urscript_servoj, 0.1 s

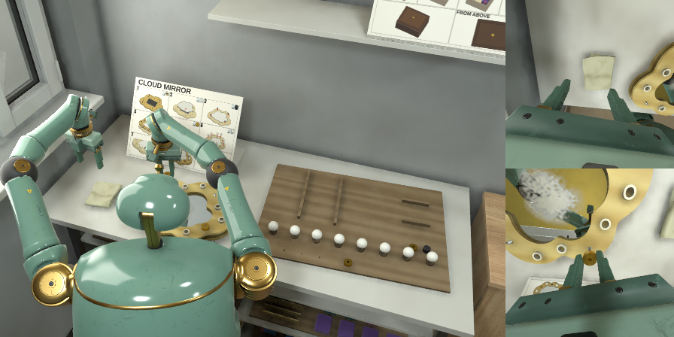R joints 130 -9 -103 39 -105 116 -169, 664 22 89, 0 0 -100, 6 100 0, 25. L joints 147 28 -125 61 -91 111 -39, 674 270 141, 0 -1 -100, -46 -89 0, 70. Torso joints 104. Base. Camera -585 -162 1163, 76 -7 -65, -7 -100 2
servoj([2.2739, -0.1523, -1.7993, 0.6748, -1.8391, 2.0247, -2.9543]) # right
rq_move(198) # right
servoj([2.5675, 0.4843, -2.1852, 1.0660, -1.5917, 1.9332, -0.6886]) # left
rq_move(93) # left
set_torso([0.104])
set_base([0.000, 0.000, 0.0000])

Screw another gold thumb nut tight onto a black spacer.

servoj([2.2598, -0.1357, -1.7933, 0.7121, -1.8416, 2.0003, -2.9214]) # right
rq_move(254) # right
set_base([0.000, 0.000, 0.0001])
